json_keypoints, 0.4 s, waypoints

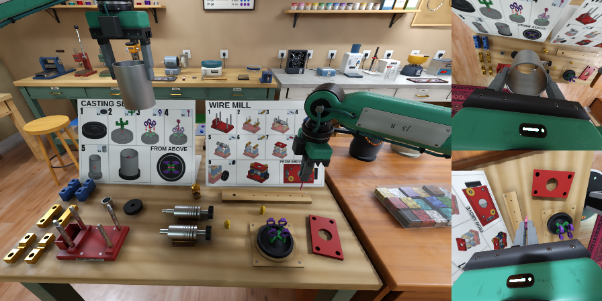R 584 -168 1003, 0 0 -100, -100 -7 0, 5. L 614 272 1255, 1 0 -100, 0 -100 0, 76. Base. Camera 145 9 1367, 83 8 -55, 9 -100 0
{"right": {"points": [584.5, -167.5, 1123.5, 596.9, -167.0, 1003.5, 572.1, -168.7, 1003.5]}, "left": {"points": [613.3, 272.3, 1375.2, 614.5, 224.3, 1255.3, 614.5, 319.8, 1255.1]}, "base": [0.0, 0.0, 0.000]}

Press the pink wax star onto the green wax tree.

{"right": {"points": [504.3, -116.1, 1142.1, 513.5, -115.7, 1022.1, 493.6, -117.1, 1022.2]}, "left": {"points": [613.1, 272.1, 1376.3, 614.4, 229.1, 1256.4, 614.3, 314.6, 1256.3]}, "base": [0.0, -0.2, 0.000]}
